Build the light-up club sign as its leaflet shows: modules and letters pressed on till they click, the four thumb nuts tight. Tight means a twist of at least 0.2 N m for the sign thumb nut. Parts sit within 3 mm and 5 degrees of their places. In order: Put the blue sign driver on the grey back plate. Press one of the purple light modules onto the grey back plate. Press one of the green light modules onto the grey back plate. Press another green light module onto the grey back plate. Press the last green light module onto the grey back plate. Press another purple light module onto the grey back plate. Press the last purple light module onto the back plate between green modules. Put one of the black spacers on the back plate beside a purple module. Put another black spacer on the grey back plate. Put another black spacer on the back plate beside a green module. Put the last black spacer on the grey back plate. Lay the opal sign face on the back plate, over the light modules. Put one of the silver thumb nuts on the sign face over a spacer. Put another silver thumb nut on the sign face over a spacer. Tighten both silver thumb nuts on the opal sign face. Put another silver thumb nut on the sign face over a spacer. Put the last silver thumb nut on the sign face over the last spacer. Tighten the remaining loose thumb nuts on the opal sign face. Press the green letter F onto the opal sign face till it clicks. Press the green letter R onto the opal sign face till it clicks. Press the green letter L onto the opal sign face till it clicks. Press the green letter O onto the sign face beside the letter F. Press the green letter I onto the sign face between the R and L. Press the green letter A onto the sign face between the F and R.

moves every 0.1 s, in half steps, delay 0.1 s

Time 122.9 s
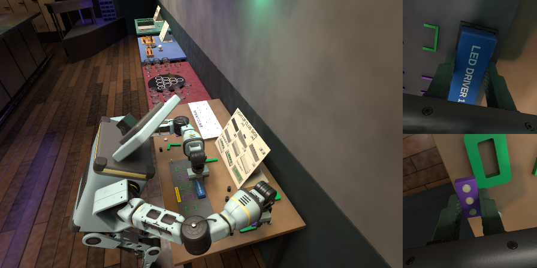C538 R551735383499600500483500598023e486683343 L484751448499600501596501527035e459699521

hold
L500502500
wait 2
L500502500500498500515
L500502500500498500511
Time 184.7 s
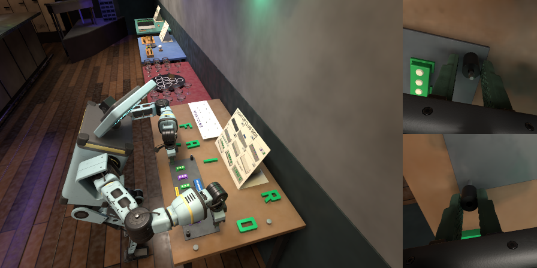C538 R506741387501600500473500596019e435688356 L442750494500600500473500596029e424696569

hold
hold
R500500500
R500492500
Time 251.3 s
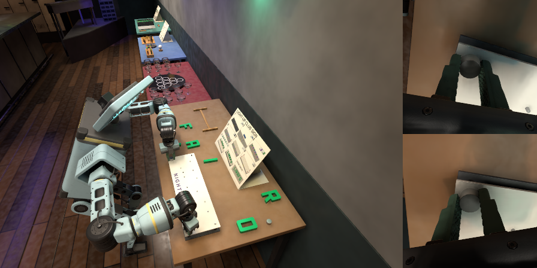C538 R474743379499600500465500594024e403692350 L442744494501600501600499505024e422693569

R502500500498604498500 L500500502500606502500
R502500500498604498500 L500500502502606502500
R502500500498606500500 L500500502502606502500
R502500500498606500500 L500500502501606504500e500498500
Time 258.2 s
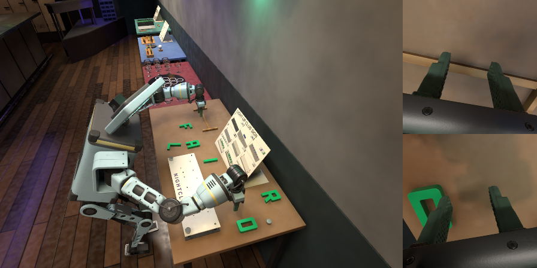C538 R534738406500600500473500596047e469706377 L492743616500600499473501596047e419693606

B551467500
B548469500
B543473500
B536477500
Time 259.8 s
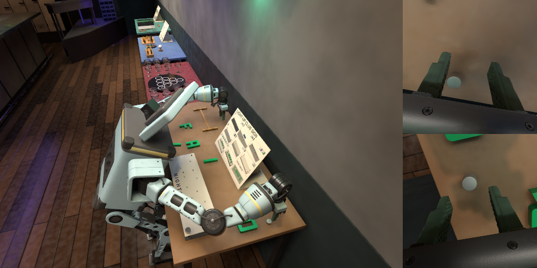C538 R570738394500600500473500596047e502706367 L530743605503600500473501596047e452693596

R497518495 L557480500508502473500
R498520498 L549488502509502475500
R500518500 L533498501506500479500
R500512500 L516512501503500484500
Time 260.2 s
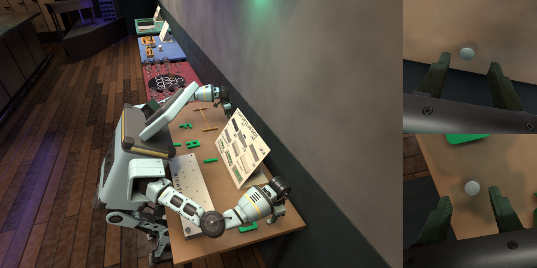C538 R569742394500600500474500597047e501708366 L541740605521598506473500596047e452694596

R500506500 L504520503
R500504500 L500516502
L500508498
L500504498
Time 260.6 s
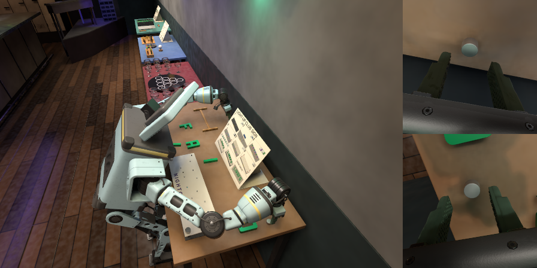C538 R570744394500600500474500597047e501708366 L542743605525596507473500596047e451695597

L500502500
hold
hold
R505522503 L506520501
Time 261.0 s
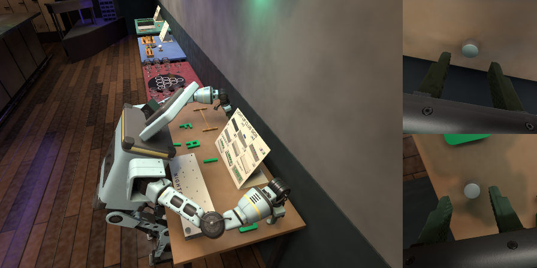C538 R569744394500600500474500597047e501708366 L542743606525596507473500596047e451696597

R513544505 L512538502
R511546504500498500500 L510544502
R504534503 L504534501
R498524500 L500524500
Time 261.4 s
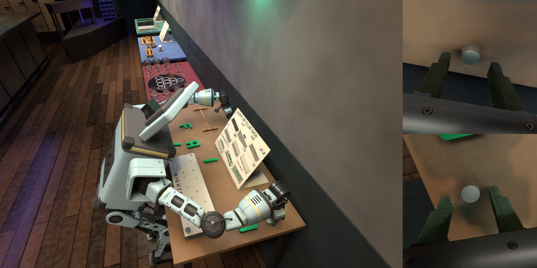C538 R571752395500600500473500596047e501712367 L544751606525597507473500596047e453699595

R498516500 L500516500
R500510500 L500508500
L500504500
Le502492500
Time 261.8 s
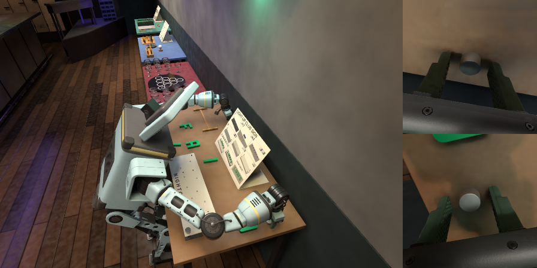C538 R571755394500600500473500596047e501713367 L544753606525596507473500596047e453701595

hold
hold
R500500500500500500460 L500500500500500500460
R500500500500500500460 L500500500500500500460
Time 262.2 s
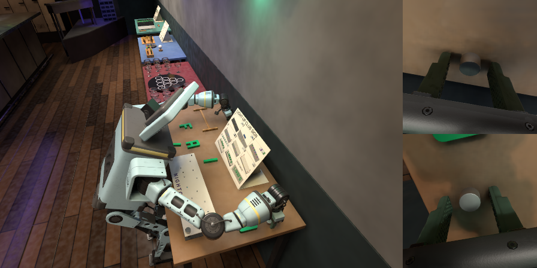C538 R571755394500600500473500596047e501713367 L544754606525597507473500596047e453699595

R500498500500500500460 L500500500500500500460
R500500500500500500472 L500500500500500500473
R500500500
hold
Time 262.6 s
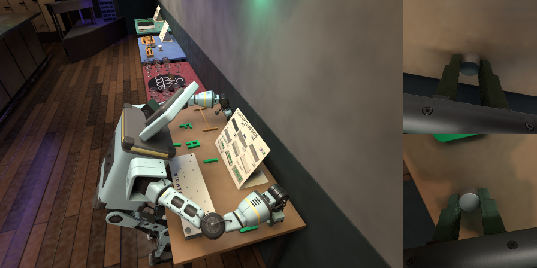C538 R571755394500600500473500596024e501713367 L544754606525597507473500596023e453700595

R500498500 L498496498
R500488500 L493484492
R496476499 L485472485500498500500
R482468498500496500500 L467466462
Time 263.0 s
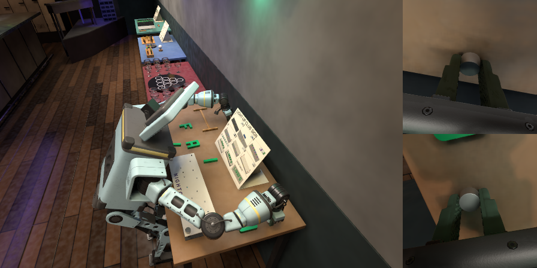C538 R570751394500600500473500596024e501712366 L541750603525596507472500596023e451698597

R466464495500488500500 L451464443500496500500
R454464495500478500500 L439464430500494500500
R446466493502472500500 L435468421500494502500
R444468493502468502500 L434472417498494502500e465482521
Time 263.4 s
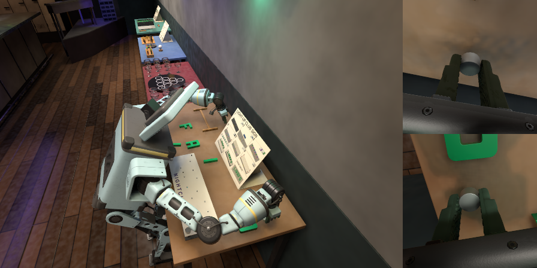C538 R562744393501600500459500591024e496710359 L530743590525596509469499595023e441695604

R442470494500468502500e469482461 L434472415498494502500
R442472494500470502500 L432474414500494502500
R442472494502470500500 L434474415500494502500
R440476494502470502500 L436478413498492502500
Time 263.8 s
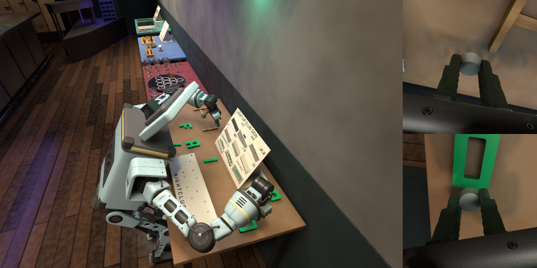C538 R547737392501600500437500577024e488706350 L513736569525596510464500593023e436692607

R440476492500470502500 L437476411498492502500
R440478492500470500500 L437478409500494502500
R438478493500470500500 L439480410500494502500e521478488
R438478493500470502500 L439480410500494502500
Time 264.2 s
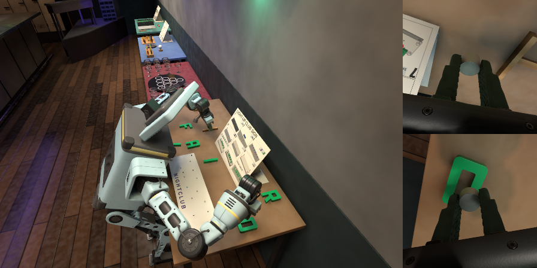C538 R534732390501600500420501561024e480703343 L500732550524596511459500591023e438689605

R440480494502470502500 L439480408500494502500
R438482493502470502500 L442482406500494500500
R438482493500468500500 L444484407500494500500
R438484493500466500500 L444486407498494502500
